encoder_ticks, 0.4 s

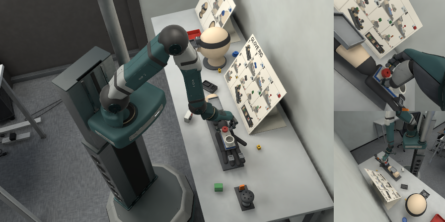R joints -45 42 135 -35 -12, 358 306 130, 11 -7 -99, 59 81 1, 38, tips 15 20 125, 24 73 125, 7 73 125. Torso joints 758. Base. Camera 834 -438 1383, -47 42 -78, 77 63 -13
1539,2523,3583,1654,1914,38,15,20,125,24,73,125,7,73,125,758,0,0,2048

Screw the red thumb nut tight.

1512,2544,3611,1545,1633,38,15,20,125,24,74,125,7,73,125,758,0,0,2048
